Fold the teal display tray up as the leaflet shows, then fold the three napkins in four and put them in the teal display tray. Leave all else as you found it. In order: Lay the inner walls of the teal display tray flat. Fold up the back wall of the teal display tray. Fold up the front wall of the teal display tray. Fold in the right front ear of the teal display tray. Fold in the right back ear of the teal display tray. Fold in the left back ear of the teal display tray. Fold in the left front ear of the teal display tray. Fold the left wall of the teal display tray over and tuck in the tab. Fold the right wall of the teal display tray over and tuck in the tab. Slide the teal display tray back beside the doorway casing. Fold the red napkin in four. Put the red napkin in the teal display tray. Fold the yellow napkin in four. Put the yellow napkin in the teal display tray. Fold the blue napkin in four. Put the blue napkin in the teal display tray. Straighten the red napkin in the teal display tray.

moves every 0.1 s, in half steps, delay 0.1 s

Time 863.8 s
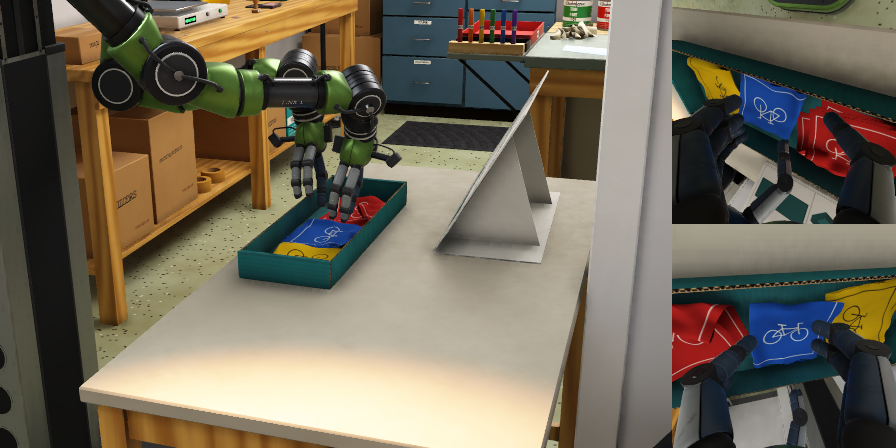C520 R501645670478597487474482405060t500461645i512538647m488538647e431568626 L485642685502589454529544585089t500554646i512447646m488447647e393589707

R506518519 L493512493
hold
R498502502
L498498498
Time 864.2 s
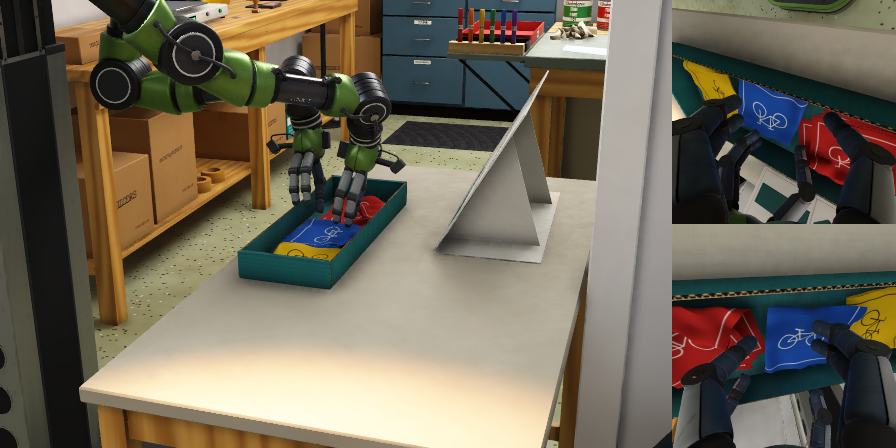C520 R502648674477597488475482405060t500461645i512538647m488538647e437562629 L484645684502588453530544585089t500554646i512447646m488447647e392589707

hold
R498500498 L498500498
R496508499 L499508496
R493518497 L499518494
R493522497 L499520494
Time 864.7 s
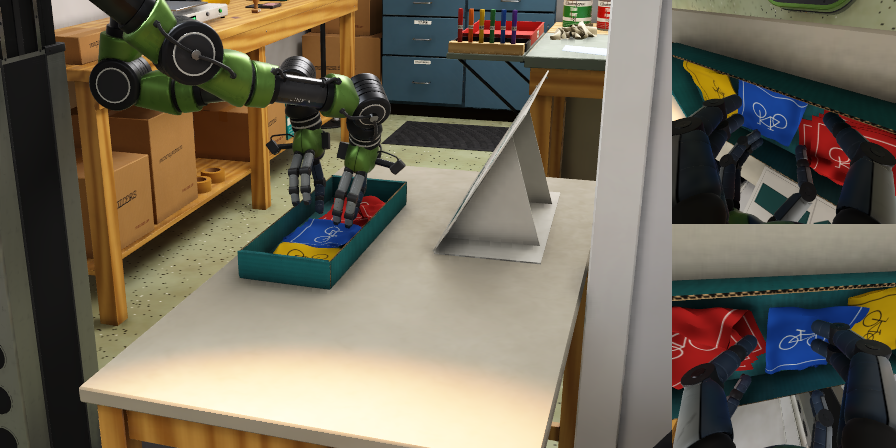C520 R502649674477597488475483405060t500461645i512538647m488538647e437562629 L484645684502588453530544585089t500554646i512447646m488447647e392589707

R493520497 L497518494
R490512500 L497510494
R484506503 L497504493
R478504504 L496504489t500501500
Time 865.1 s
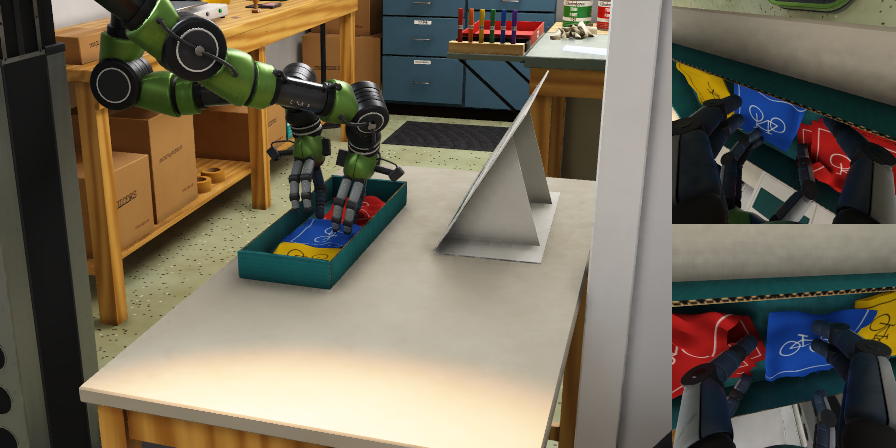C520 R501652674478597488475483405059t500462645i512538647m488538647e437562630 L484648683502589454530544585089t500554645i512447646m488447647e392589708

R478504504 L495504487
R482504501
Rt500498501
L495506495
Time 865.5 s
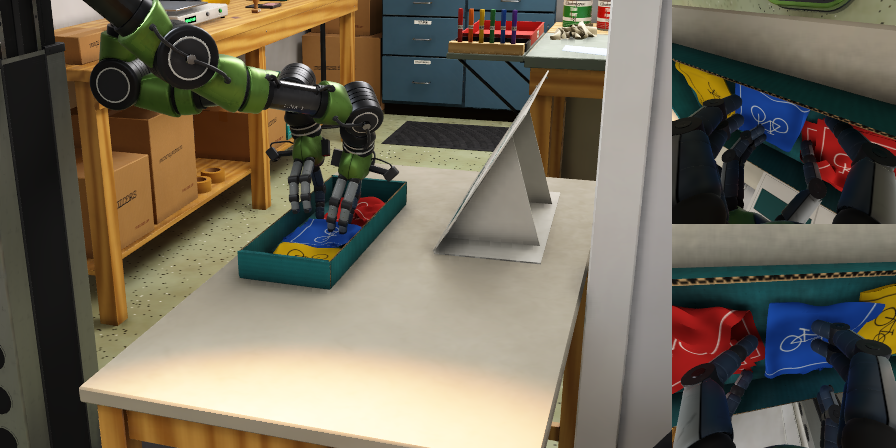C520 R499652675478597489475483405059t500462645i512538647m488538647e434565629 L484648682502589455530543585091t500556645i512447646m488447647e393589708

Lt500498501
hold
R491504498t500497500
R487502498 L495504495t500497501
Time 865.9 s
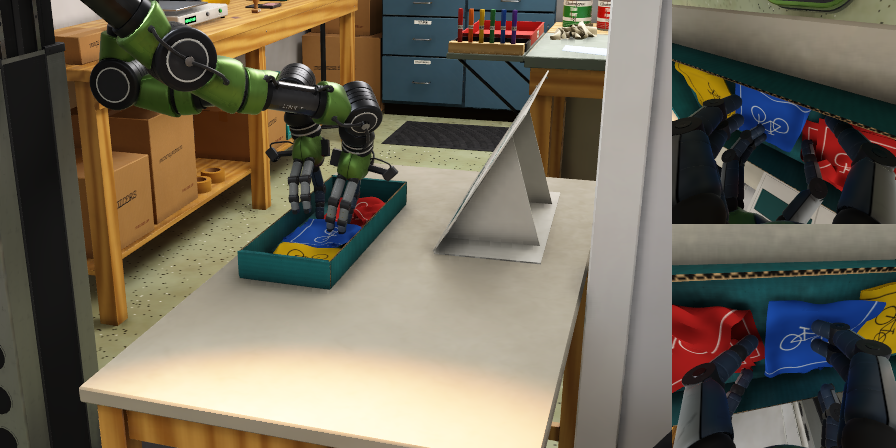C520 R499652675478597489475484405059t500462646i512538647m488538647e434565629 L484648682503589455530542586091t500556645i512447646m488447647e393589708

R484502501 L495504493
R482502501 L494504491
R482502501 L492504489
R482502501 L492504489t500497500
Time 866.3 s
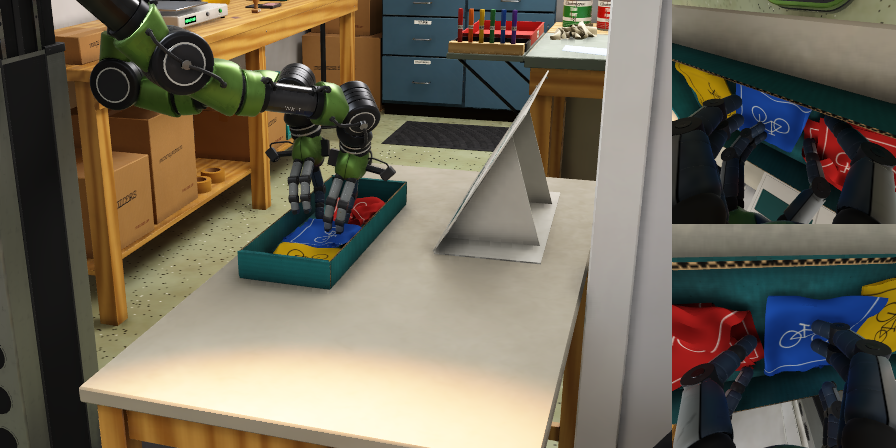C520 R497652676478597489475483405060t500460645i512538647m488538647e432567629 L484648681503589455530543585090t500555646i512447646m488447647e393589709

R482502501 L492502489
hold
L495502495
hold
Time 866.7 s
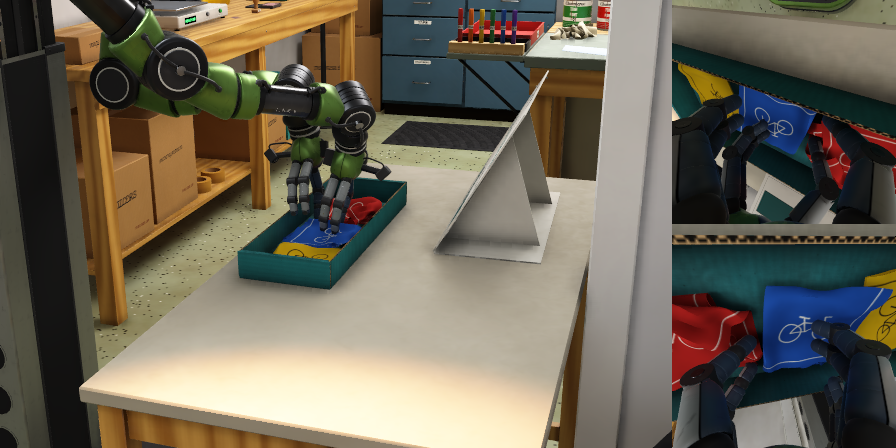C520 R496652676478597489475483405061t500460645i512538647m488538647e430568628 L483648680502589454530543585088t500553645i512447646m488447647e392589709

Lt500500501
hold
R495500497 L498500498
R495490497t500500501 L498492498t500501500
R494476491 L498480498
R496450476502500498500 L498466502
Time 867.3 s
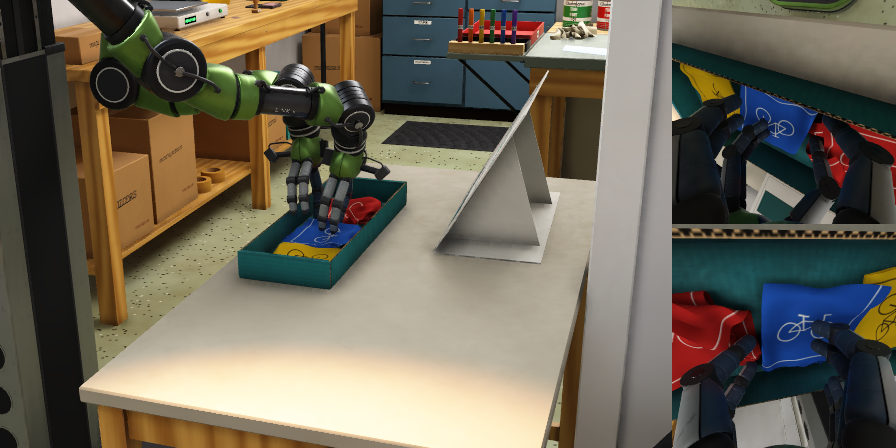C520 R495651676478597489475483405061t500460646i512538647m488538647e430569628 L483648680502589454530544585089t500553646i512447646m488447647e392589709

R494434458507502495500t500501500 L501458506
R490434435510504490500 L504464511
R483444420512506486500t500501499 L508474513
R479454410511504484500 L511484514
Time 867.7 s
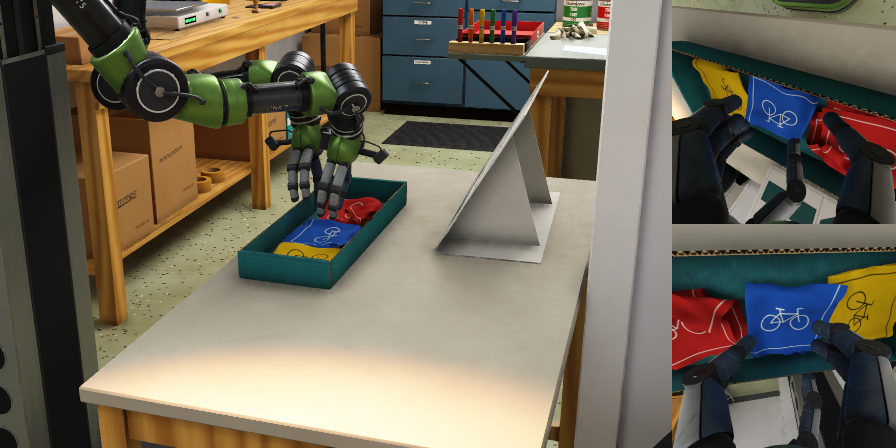C520 R495641669481598493473488404060t500460646i512538647m488538647e423575622 L484641681502588453530544585089t500554646i512447646m488447647e393589708

R479462408511504482500 L513490514
R479468406511504482500 L517496513
R475476407511506482500 L521502512
R470480406511506482500 L520504510
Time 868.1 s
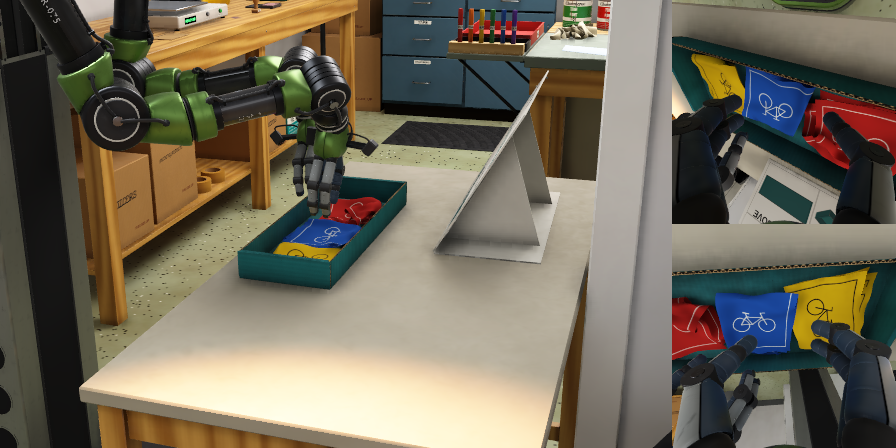C520 R491635651494600501469499405060t500461645i512538647m488538647e407585610 L487640684502588453530544585089t500554646i512447646m488447647e396590707

R469484412511506482500 L518506511
R478490437508504486500 L514504508
R488494468
hold
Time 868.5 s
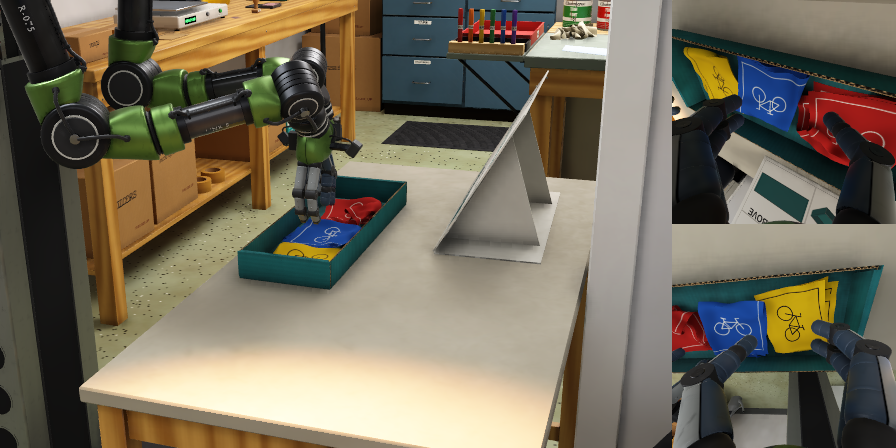C520 R488633639502600507467507406060t500461645i512538647m488538647e397589604 L490641685502588453530544585089t500554646i512447646m488447647e398590706

hold
hold
hold
hold
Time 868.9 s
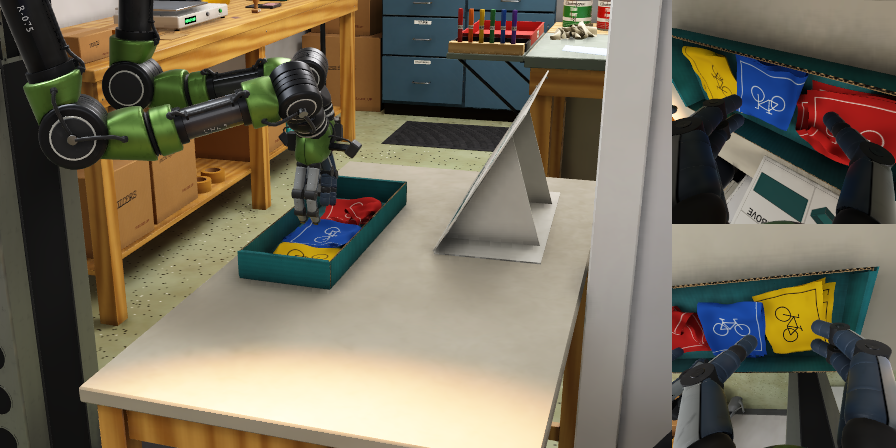C520 R488632639502600507467507406060t500461645i512538647m488538647e397589604 L490641686502588453530544585089t500554646i512447646m488447647e398590706

L504506491
L515514481
L524518475
L528512476
L531506480
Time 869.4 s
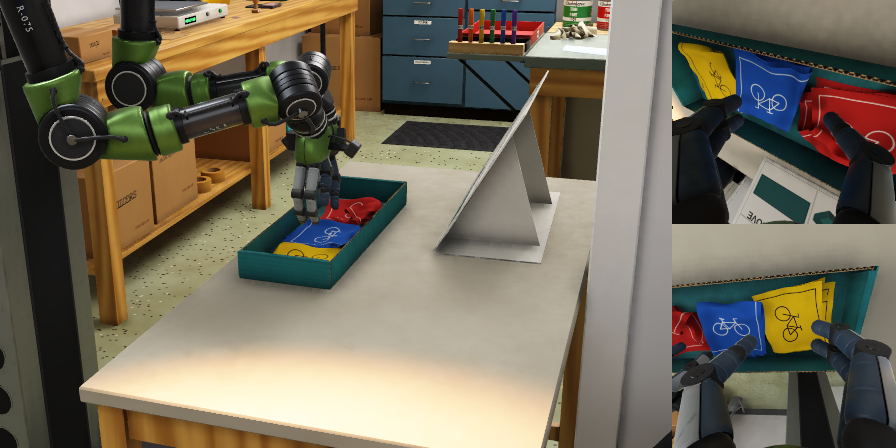C520 R488632639502600507467507406060t500461645i512538647m488538647e397589604 L493643683502588453530544585089t500554646i512447646m488447647e402591706

L533500482
L534498484
L534498484
L534498486
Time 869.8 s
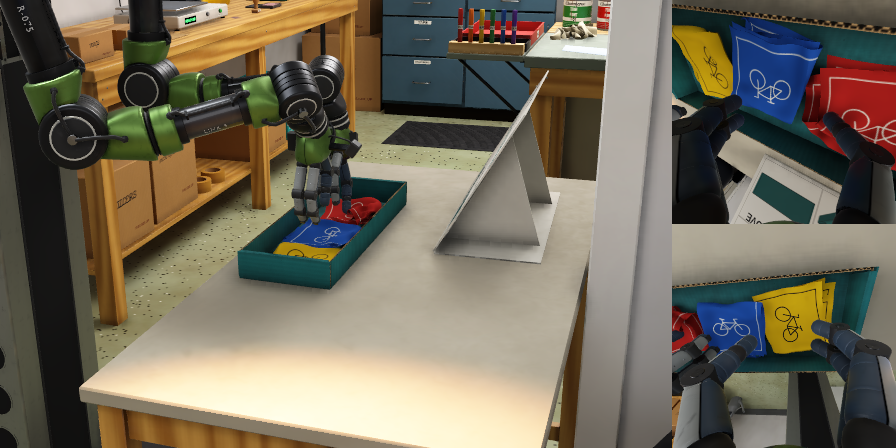C520 R488632639502600507467507406060t500461645i512538647m488538647e397589604 L498644680502588453530544585089t500554646i512447646m488447647e407591705

L534500486
L532504486
L530510488
L527512491
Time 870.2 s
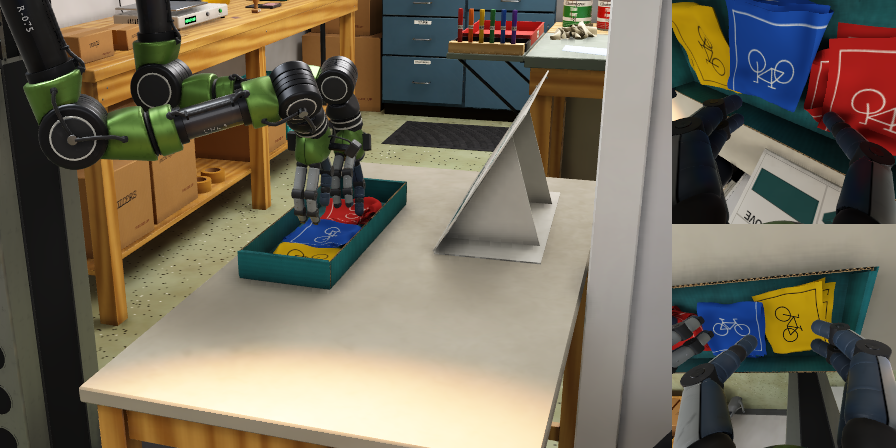C520 R488632639502600507467507406060t500461645i512538647m488538647e397589604 L505645677502588453530544585089t500554646i512447646m488447647e415591704

L521512492
L513508495
L506504497
hold
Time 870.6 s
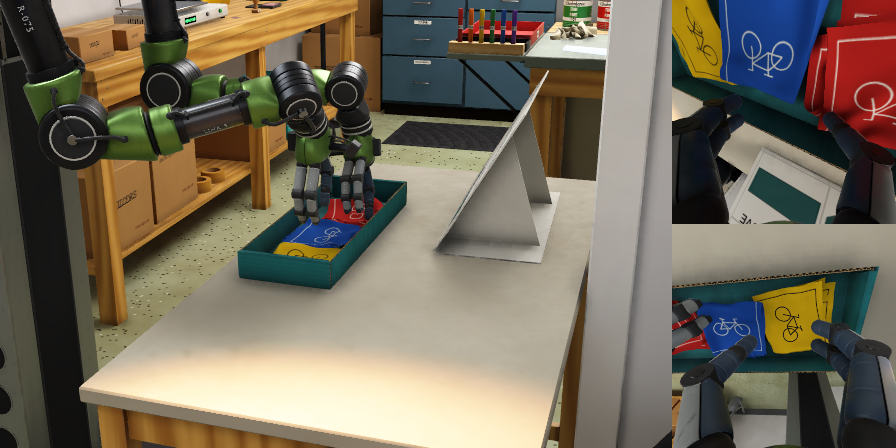C520 R488632639502600507467507406060t500461645i512538647m488538647e397589604 L509647676502588453530544585089t500554646i512447646m488447647e418591703

hold
hold
hold
L498486500
L498472500
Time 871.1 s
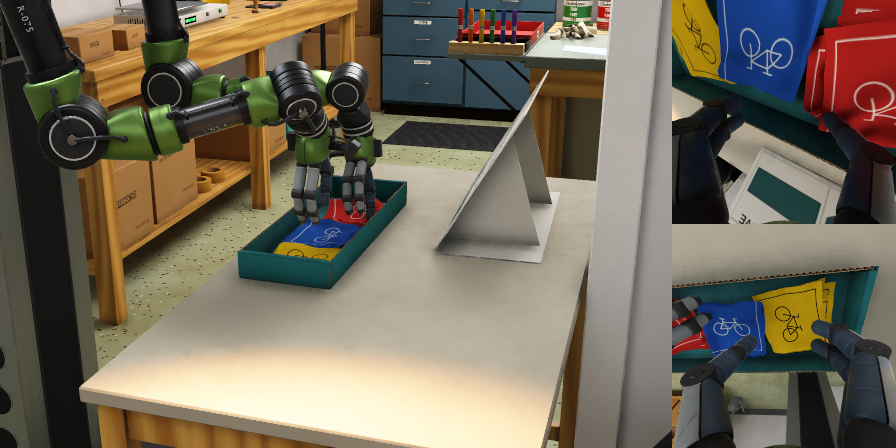C520 R488632639502600507467507406060t500461645i512538647m488538647e397589604 L509647676502588453530544585089t500554646i512447646m488447647e418591703

L491456504
L481450508
L461456511
L446468514
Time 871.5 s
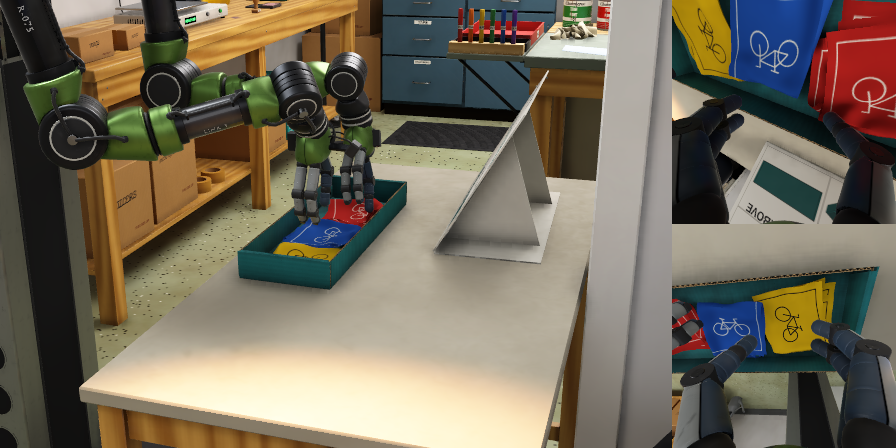C520 R488633639502600507467507406060t500461645i512538647m488538647e397589604 L508641677502588453530544585089t500554646i512447646m488447647e417591704

L432486517
L434500516
L454504513
hold
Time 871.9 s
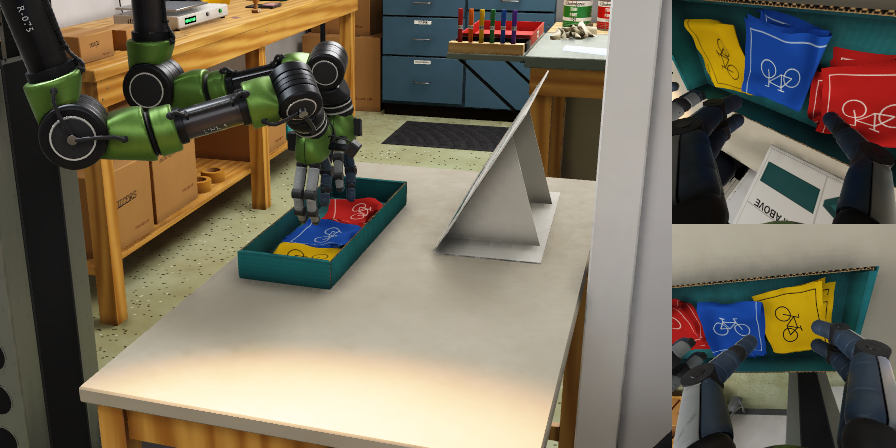C520 R488632639502600507467507406060t500461645i512538647m488538647e397589604 L498637679502588453529544585089t500554646i512447646m488447647e407591705

hold
L498500498
hold
L495502497
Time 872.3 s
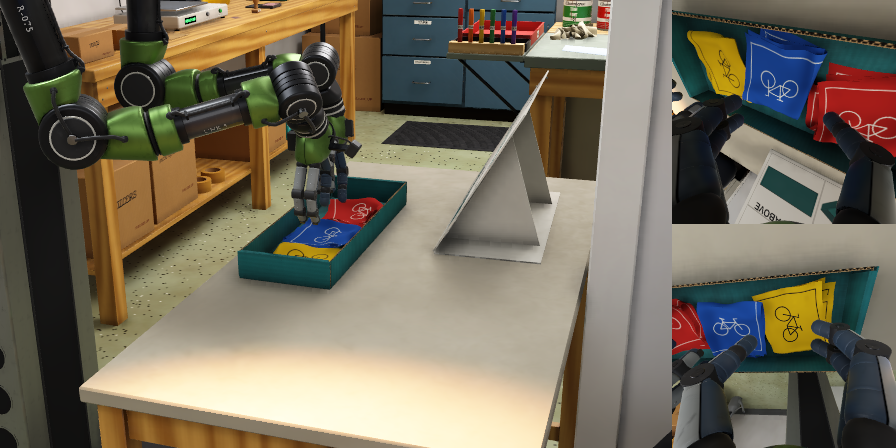C520 R488633639502600507467507406060t500461645i512538647m488538647e397589604 L496638680502588453530544585089t500554646i512447646m488447647e405591706

L488512488
L477524476
L474534472
L477538474
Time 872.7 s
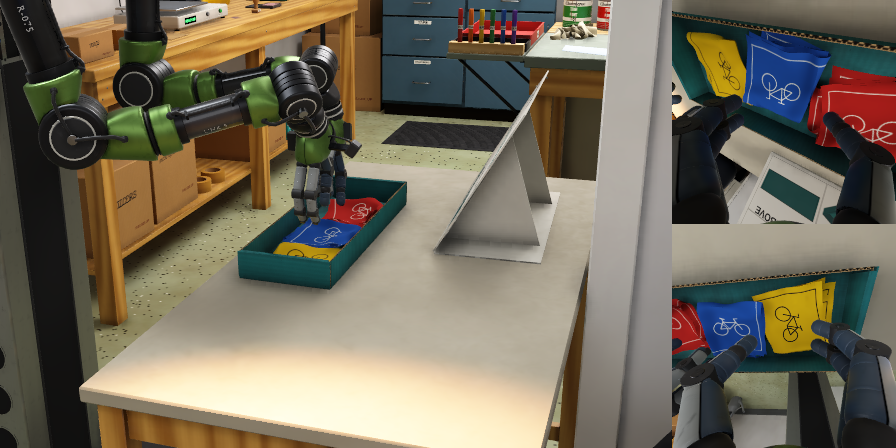C520 R488632639502600507467507406060t500461645i512538647m488538647e397589604 L494640678502588453530544585089t500554646i512447646m488447647e403591706

L485536483
L490530488
L495522495
L496514499
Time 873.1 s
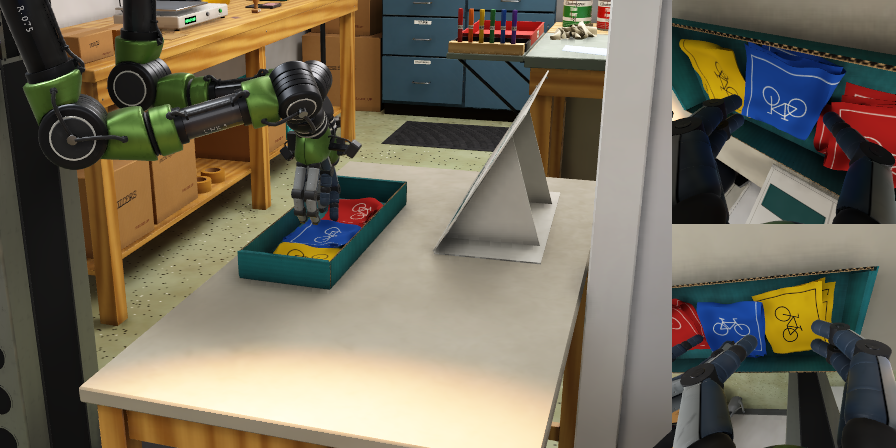C520 R488632639502600507467507406060t500461645i512538647m488538647e397589604 L491646675502588453530544585089t500554646i512447646m488447647e401591707

L492508501
L485504505
L477504506t500502499
L473504507
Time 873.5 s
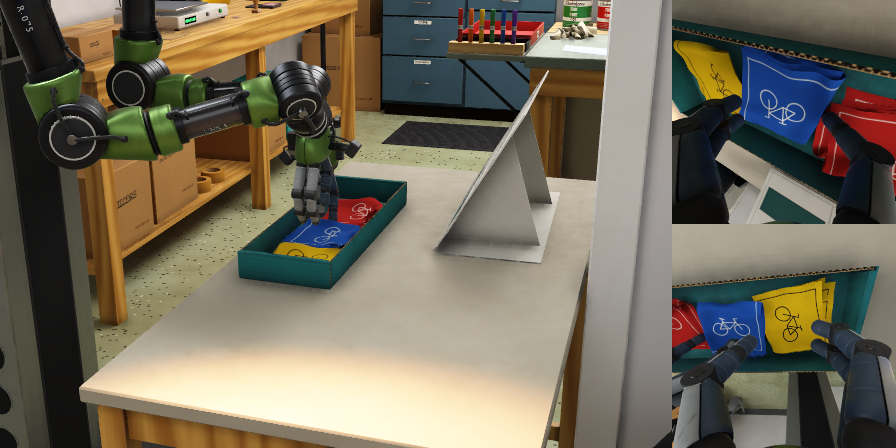C520 R488632639502600507467507406060t500461645i512538647m488538647e397589604 L491648675502589454530544585088t500552646i512447646m488447647e400591708

L479504506
Lt500503500
Lt500503500
Lt500504500
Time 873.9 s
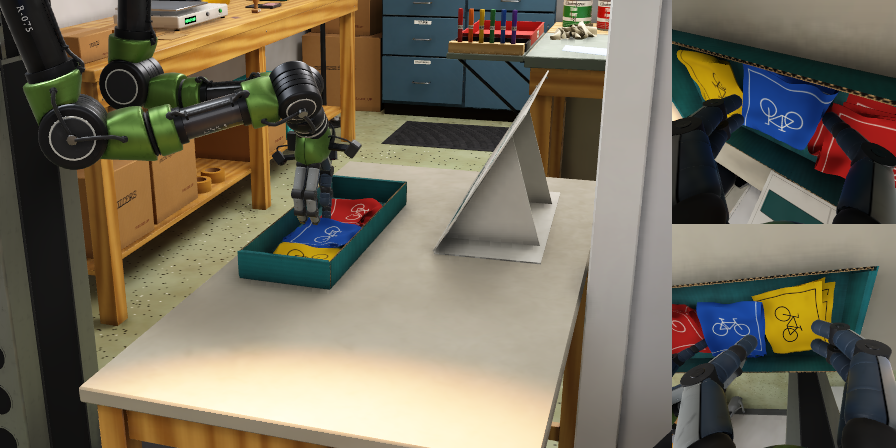C520 R488633639502600507467507406060t500461645i512538647m488538647e397589604 L488648676502589454530543585088t500553645i512447646m488447647e397590708

hold
R501500504t500504500i500496500m500496500
R510500522505500503500t500505500i500495500m500495500 L494502503t500505500
R525500544510500508500t500505500i500495500m500495500 L493502505
R534500561512498512500t500505500i500495500m500495500 L493502505
R537502568515498514500t500505500i500495500m500495500 L493502507
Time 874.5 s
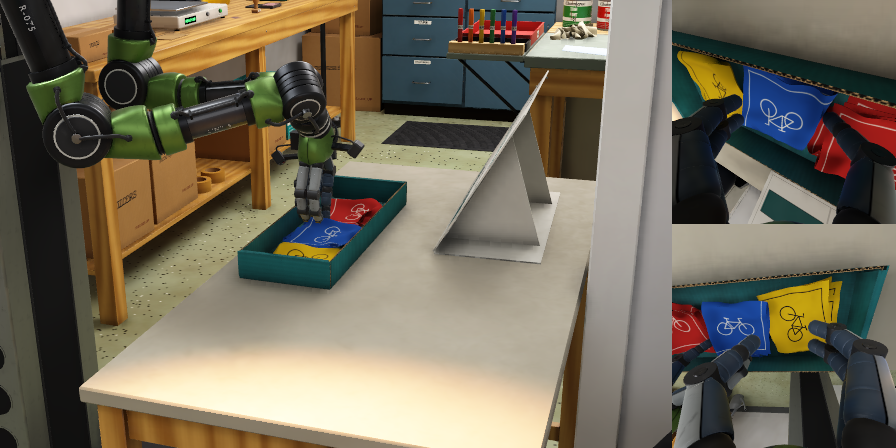C520 R490633644499600510467509406051t500466645i512533647m488533647e402587606 L487648676502589454530543585089t500554645i512447646m488447647e397590708

R537506577515498514500t500505500i500495500m500495500 L496502509t500504500
R534510585515498514500t500505500i500495500m500495500 L496502511
R533512591515498514500t500505500i500495500m500495500 L498502511t500505500
R534514595514498512500t500505500i500495500m500495500 L498502513
